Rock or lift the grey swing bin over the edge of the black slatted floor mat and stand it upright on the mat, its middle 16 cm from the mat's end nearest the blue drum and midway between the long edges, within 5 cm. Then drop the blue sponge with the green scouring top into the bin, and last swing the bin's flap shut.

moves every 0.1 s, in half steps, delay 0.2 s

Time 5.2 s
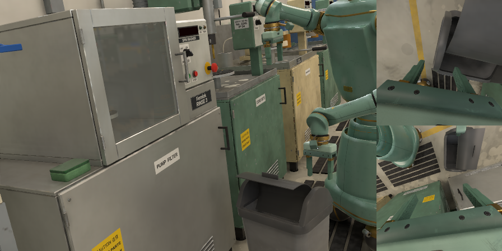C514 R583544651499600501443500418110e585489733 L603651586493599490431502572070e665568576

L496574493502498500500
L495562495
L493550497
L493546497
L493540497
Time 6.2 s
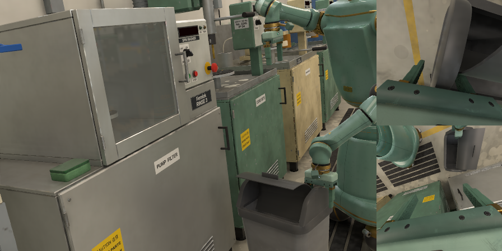C514 R583544651499600501443500418110e585489733 L601676583492599491430501572070e657576591

L498506502500500500460
L498506500500500500470
hold
hold
hold
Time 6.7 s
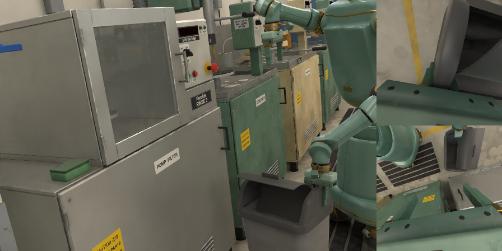C514 R583544651499600501443500418110e585489733 L601676583492599491431501572022e657576591

hold
L496492503505500503500
L497476507507500505500
L494460509511500504500
L492456512516500507500
R496502503 L490458510518498509500
L491448508518498507500
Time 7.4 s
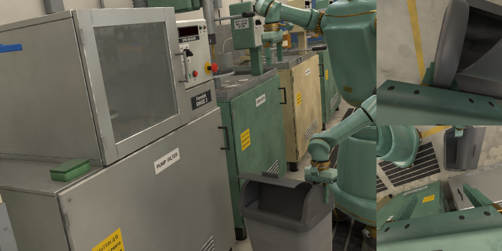C514 R583544650499600502443501418110e585489732 L603672583497600491431505572022e659575588

L491448508515498505500
L490458512516498507500
L490478512
Le547486460
hold
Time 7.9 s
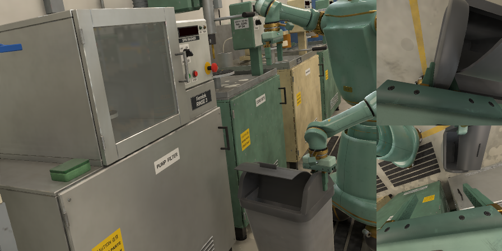C514 R583544651499600502443501418110e585489733 L603660584502600498431503572022e660571581

hold
hold
hold
L502500520510502510500
L508500539509508506500
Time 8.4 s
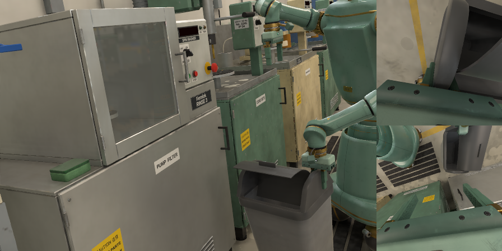C514 R583544651499600502443501418110e585489733 L602659584502600499431502572022e660570581

L511500563511514506500
L512500579514518507500
L516502591514520509500e555500470
L520502598515520505500e550502475
L521502604515522503500e547506480
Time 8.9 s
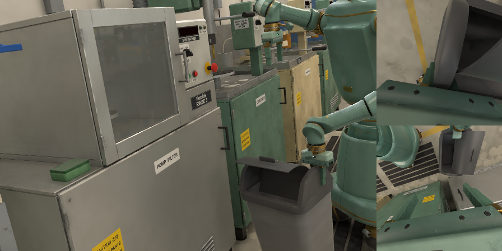C514 R583545651499600502443501418110e585489733 L604659594501600496437503578022e661572582

L521502604516522507500e551508479
L520500600516522509500e551506477
L523500602515520505500e543508483
L524502599515522503500e540508486
L523506595515520505500e543510483
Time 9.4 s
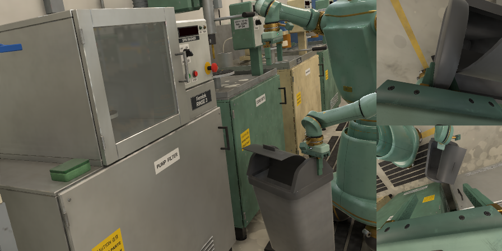C514 R583544651499600502443501418110e585488732 L611659620500600497455503589022e661577589

L522504587515518505500e545508479
L519500574517514503500e540504474
L512500557515510503500e542500465
L506500540513506505500e544498456
L502500522e546496448
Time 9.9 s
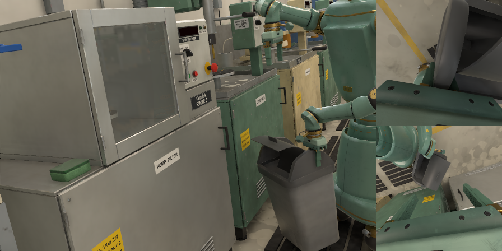C514 R583544651499600502443500418110e585489732 L618659643502600497472503596022e659582600

L498500511e543492442
Le543490438
L495500505517500505500
L495500505520500506500
L495500505520500506500
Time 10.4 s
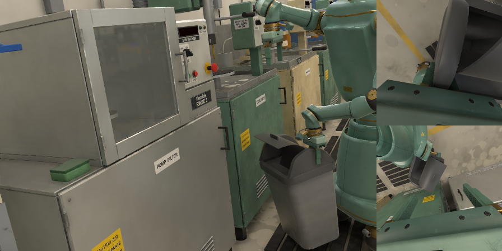C514 R583544651499600501443500418110e585489732 L619659647501600498475502597022e659583602

hold
L497500505
L497502507
L508508511516500509500
L520516510515498511500
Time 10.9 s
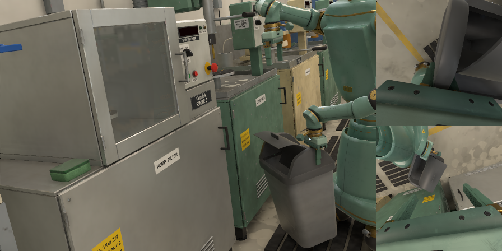C514 R583544651499600501443500418110e585489732 L619659647500600501475499597022e660583601

L531518512510500508500
L535520511507500505500e549500461
L537520513510502508500e550500457
L537520509513500512500e558500454
L538520508514500507500e558500455
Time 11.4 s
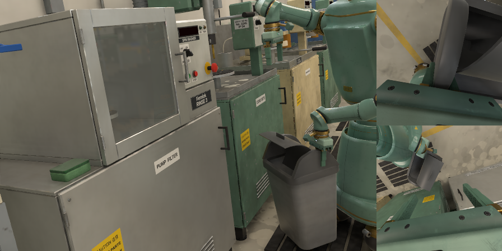C514 R583544651499600501443501418110e585489732 L625663649494600499475500597022e666585601

L536522507511500506500e549498461
L528526507511504502500e536496464
L517528505e526494466
L513526503e518494468
L511522506e516494470
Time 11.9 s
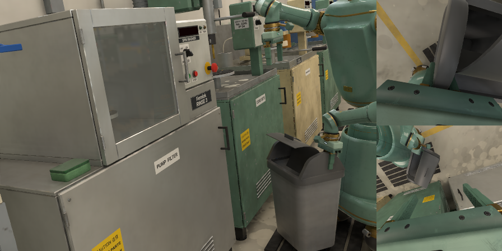C514 R583544651499600501443500418110e585489732 L632668650484599496473499596021e674587601

L509516506e516494468
L509516506498506492540e518492466
L509512504498506492540
L508512500503506495540
hold
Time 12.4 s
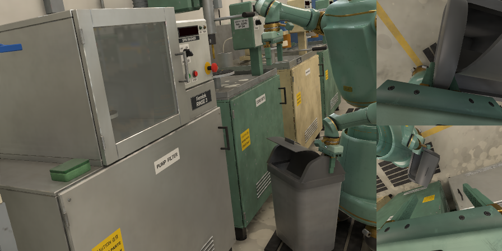C514 R583545651499600502443501418110e585489732 L633672650486599494473501596024e673588604

hold
L496506499502502498500
hold
hold
L498506500
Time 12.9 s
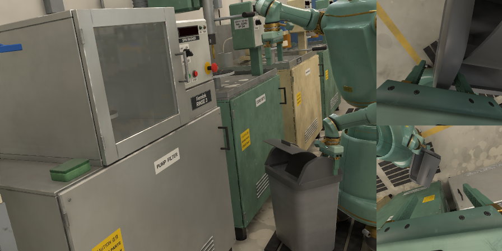C514 R583544651499600501443500418110e585489732 L634673650488599497475500597064e673588603

hold
hold
L498506500
hold
L498506500
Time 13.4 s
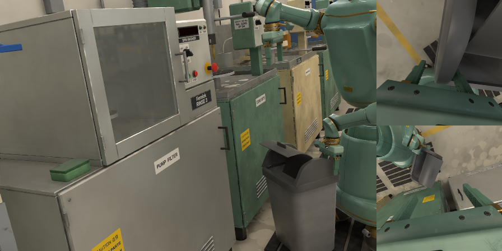C514 R583544651499600501443500418110e585489732 L634673650488599497475500597064e673588602

hold
hold
hold
hold
hold
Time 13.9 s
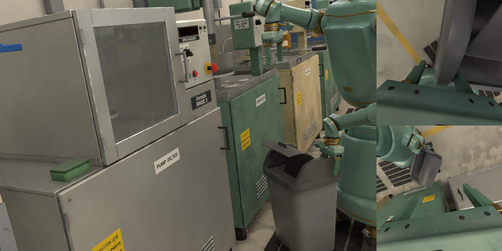C514 R583544651499600501443500418110e585489732 L635673650488599497475500597064e673588602

L483506497498496500500
L468504492498492500500
L462504492498492500500
L464504493498492500500
L477506497
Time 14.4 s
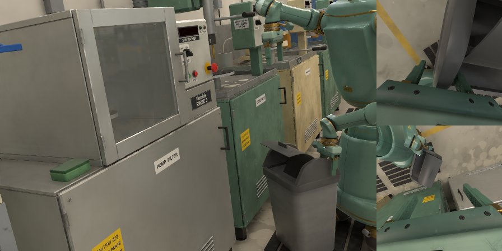C514 R583544651499600501443500418110e585489732 L631673649488599496472501596064e672588603

hold
hold
L498506500500500500460
L498506500500500500460
L496506501500500500460
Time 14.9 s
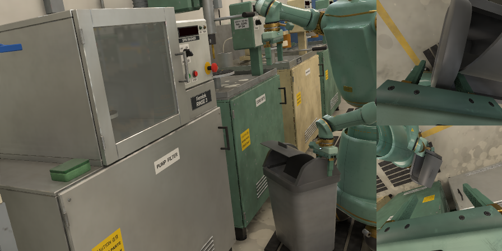C514 R583544651499600501443500418110e585489732 L627673648488599495469501595059e669587605

L496506501500500500475
hold
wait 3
L498490498502500500500
L498474500506500499500
L494470509510500498500
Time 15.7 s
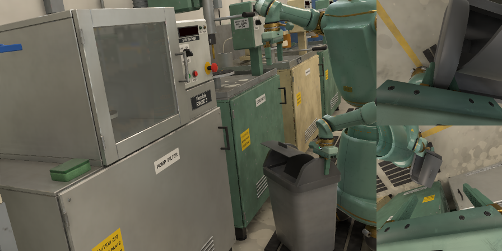C514 R583544651499600501443500418110e585489732 L627673649488599495470501595022e669587605

L491478516514504499500
L489484517515504503500
L493486514515502501500
L496490509
hold
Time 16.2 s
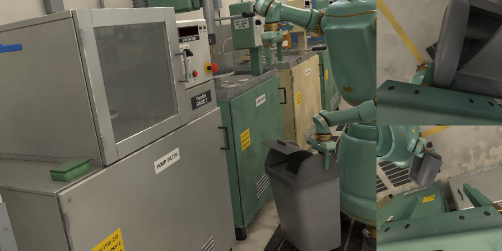C514 R583544651499600501443500418110e585489733 L627667649494600494472504596022e668587604

hold
L497502507515500501500
hold
hold
L506504507513500503500
L516508507512500508500
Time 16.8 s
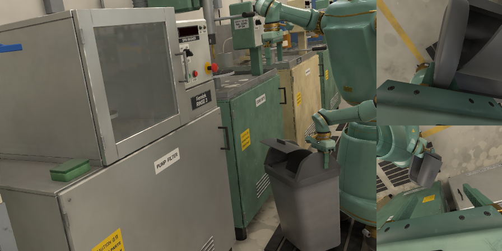C514 R583544651499600501443500418110e585489732 L627666649495600494472504596022e667586604

L519510504510502508500
L519510502509502506500
L521514502509502504500e545486440
L519518504507504503500e539486443
L515518505
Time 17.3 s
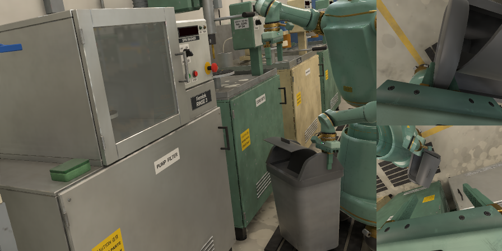C514 R583544651499600501443500418110e585489732 L631668649488599494471503596022e672587603

L511520504507504496500
L509520504
L509518504507506496500
L507516507
L507516507505506497540
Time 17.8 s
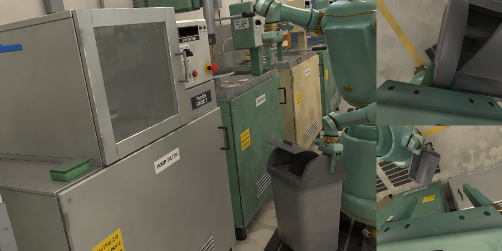C514 R583544651499600501443500418110e585489732 L633671649486599492471503596022e673588603

L507516507505506495540
L498510498504504497525
hold
hold
hold
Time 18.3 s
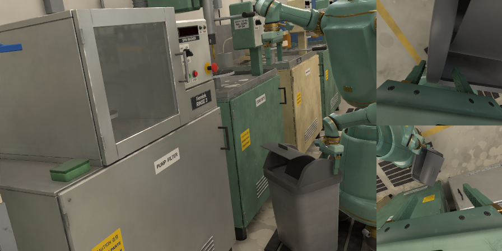C514 R583544651499600501443500418110e585489733 L634672650488599495473501596065e673588603

R494502501
hold
hold
hold
hold
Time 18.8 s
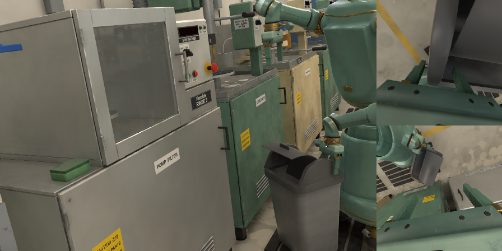C514 R583544651499600502443500418110e585489733 L634672650488599496473501596065e673588602

hold
hold
hold
hold
hold
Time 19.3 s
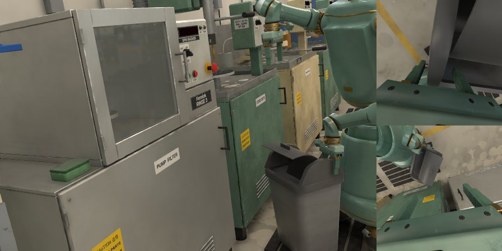C514 R583544651499600501443500418110e585489733 L634672650488599496473501596065e673588602

hold
L496506501
L493508493500496500500
L487508484500492500500
L482510481498492500500
L480510484498492500500
L488508490
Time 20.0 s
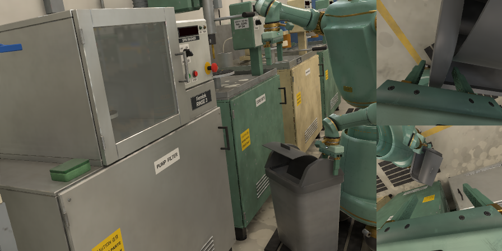C514 R583544651499600501443500418110e585489733 L633672648488599496470501596065e673587602

hold
L496506501
L496506501500500498460
L496506501500500498460
L496506501500500500460
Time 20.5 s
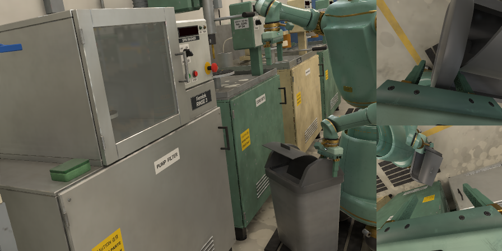C514 R583544651499600501443500418110e585489733 L631673645488599494467501594065e673587601

L496506501500500500468
hold
L498506498
hold
hold
L498494500504498501500
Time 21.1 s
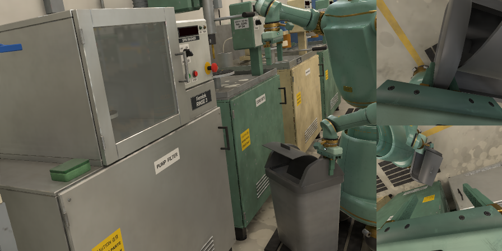C514 R583544651499600501443500418110e585489733 L631673646488599495468501595022e672587602

L498482502508498500500
L492476510510502500500
L485482515513508505500
R496502501 L480482514514510509500
L482486510514508509500
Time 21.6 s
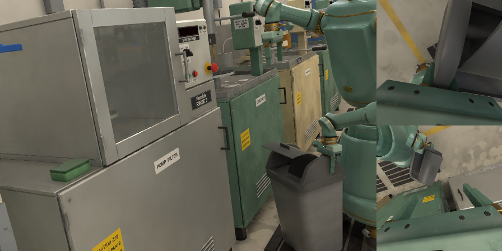C514 R583544651499600501443500418110e585489733 L632670646493600494469504595022e672587601

L484492509511508506500
L484496511511510506500
L484496509516510509500e523480444
L487496509520508510500e525480442
L487494509518506507500e524484446
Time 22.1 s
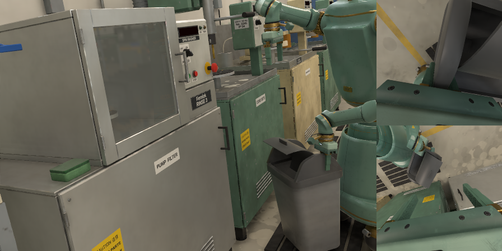C514 R583544651499600501443500418110e585489732 L628667647492600497480502598022e669586601

L489496508511506504500e521488455
L491498508e526490456
L495500505516502507500
L495500505520500506500
L495500503517500505500
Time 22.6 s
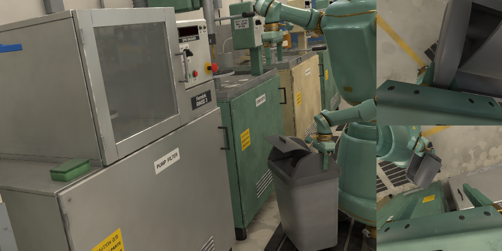C514 R583544651499600501443500418110e585488732 L626667649491600499486500599022e666585600

hold
hold
hold
L497500507517500505500
R494502501 L497502507515500505500
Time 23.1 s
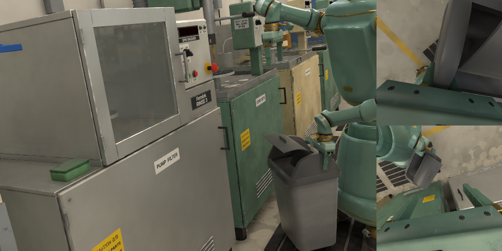C514 R583544651499600501443500418110e585488732 L626667648490600501486497599022e666584599

L497508507508498509500
L500514508504498507500
L500516510507500507500
L500518510511502504500
L497516507511500506500
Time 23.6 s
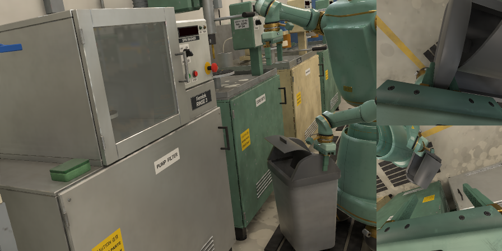C514 R583544651499600502443500418110e585489732 L627669649488599498485500599022e667585601

L495514505
L493512506
L495508505
R496502501 L496504503
L494508501498500500540
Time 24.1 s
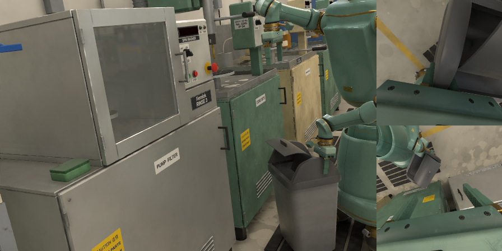C514 R583544651499600501443500418110e585488732 L627673650488599498486500599022e667586604

L495508503498500500540
L498510498502498502529
hold
L498508500502500502500
hold
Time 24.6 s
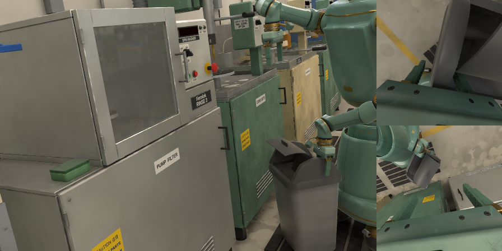C514 R583544651499600502443500418110e585489732 L626673650488599497486502599065e667587605

hold
hold
L500480500
L504450499e532482428
L506430499e533478424
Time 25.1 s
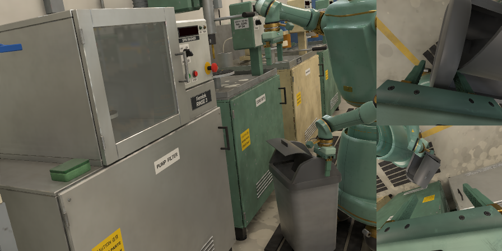C514 R583544651499600501443500418110e585489732 L627672650488599497486501599065e667587604

L506420499e536476425
L503416495e534474428
L498420488e532470426
L483428469e527462421
L467436450e523452412
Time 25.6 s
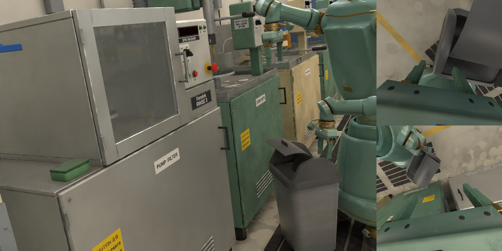C514 R583544651499600501443500418110e585489733 L629651649487599498486500599065e669584596

L458444433
L451448422
L450452423
L450454423
L450454426
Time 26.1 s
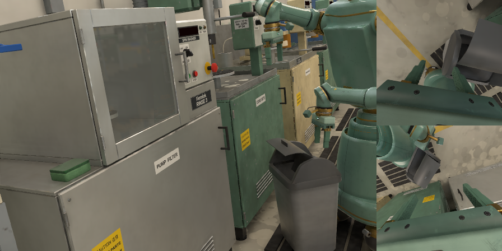C514 R583544651499600501443500418110e585489732 L620633632487599498486500599065e666575583

L449452429
L446454427
L446454423
L446454423
L446456427
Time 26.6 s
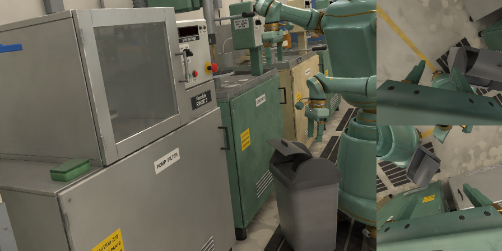C514 R583544651499600501443500418110e585489733 L607619612487599497486501599065e663563572

L457464439
L468474455
L483490477
hold
hold
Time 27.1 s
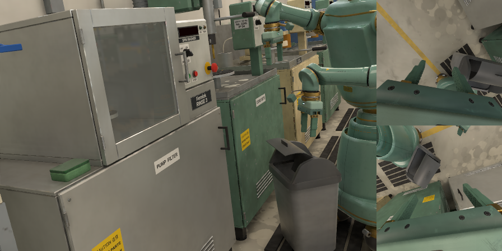C514 R583544651499600501443500418110e585489733 L597608595487599497486501599065e660553567

hold
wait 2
R494510501e522482436 L493516507e551492469
R492522500e517494435 L494530509502498498500e548502466
R492534500e511506434 L495542505e549514461
R492546500500500498500e507514435 L496548501502500498500e551522459
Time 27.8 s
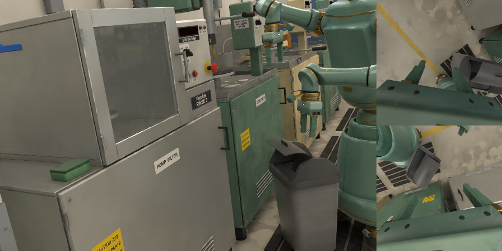C514 R583546651499600501443500418110e585489733 L597609595487599497486501599065e660554566

R494554501e503522436 L496556501e551526459
R494554501e503524436 L496558503e549528459
R494550499e503522436 L496554503e549526459
R494546501e503520436 L496548503e549524459
R494542501e503516436 L496546503502500498500e547522462
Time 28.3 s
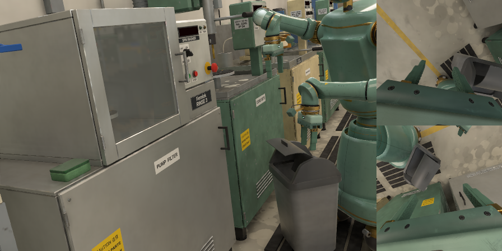C514 R583559651499600501443501418110e581499732 L597623596488599497486501599065e658564564

R494540501e503516434 L496544503e547520462
R494540501e503516434 L496544503e547520462
R494544501502500498500e503518434 L498546502e547520462
R494544501e503518434 L496546503e547520462
R496542501e503518436 L496546503e545518462
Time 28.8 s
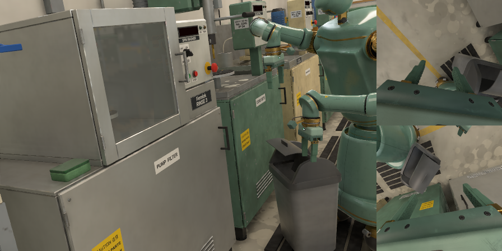C514 R582570651499600502443501418110e575511732 L597634595489599498486501599065e657576561

R496542501e501518436 L496546503e546518464
R496542501e503516436 L499544504e546516464
R496538501e503512436 L497540505e546514464
R496538501498500500500e503514436 L496540503502498500500e546514466
R496540501e503514436 L496540503e546512466
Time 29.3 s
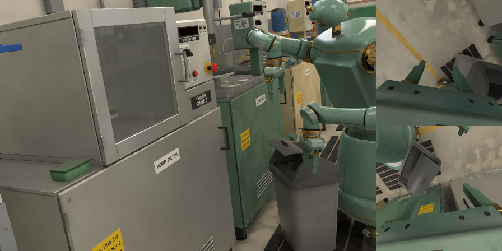C514 R583581651500600502443502418110e570522731 L597645596489599498486501599065e655587558

R496534503e505510436 L496536503e544510465
R496520503500500500500e509500435 L496524503500500500500e542502465
R496508501500500502500
L497502505
R496502503 L497502505
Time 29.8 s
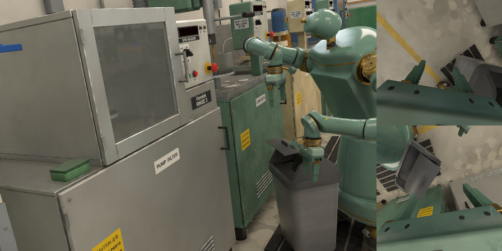C514 R583588651499600501443501418110e566531731 L596653595488599498486501599065e654596555

hold
hold
R479492525500508500500
R461480551500518502500
R450474565502524502500
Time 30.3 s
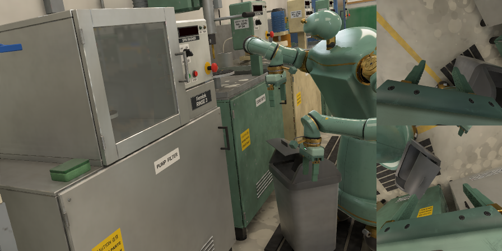C514 R583588651498600502443501418110e566531731 L596652595488599498486501599065e654597555

R443472571502526502500
R440470577502528502500
R436468585503528504500
R438470586505528503500
R440472586505530503500
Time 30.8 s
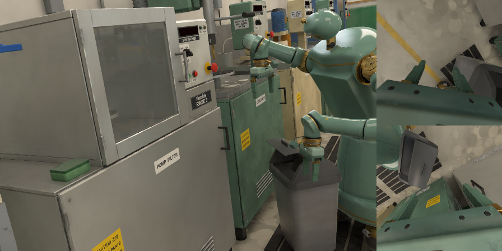C514 R569580671497600504425500434110e567528748 L596652595488599498486500599065e654597555

R439472582503528504500
R437472580502528502500e519468504
R435476583504528501500e511482502
R434480587505528503500e511482502
R432486587505528503500
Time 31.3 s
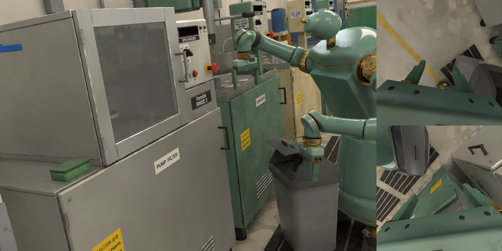C514 R553571694496600507410499457110e573526766 L596652595488599498486500599065e654597555

R430490586503528504500
R429496580503528504500e511472492
R430500578505528503500e504480489
R432502575505526503500
R432502575503526504500
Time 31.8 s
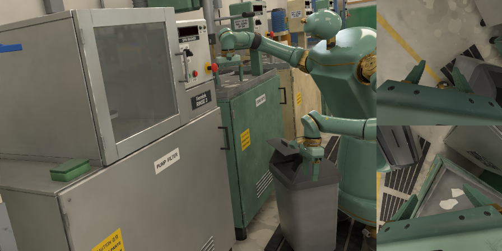C514 R536568718495599511402498482110e577530777 L596652596488599498486501599065e654597555

R427504574503526504500
R421506575502526502500
R421504573502526502500
R419502574503526504500
R415502574503526504500
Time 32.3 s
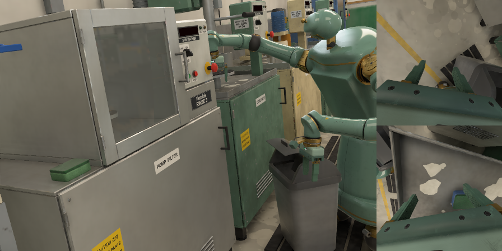C514 R518568741497599515400496507110e576532778 L596652596488599498486501599065e654596555

R416502568503524504500
R426500560501522504500
R441498551501520506500
R456496535
R468494521499508504500
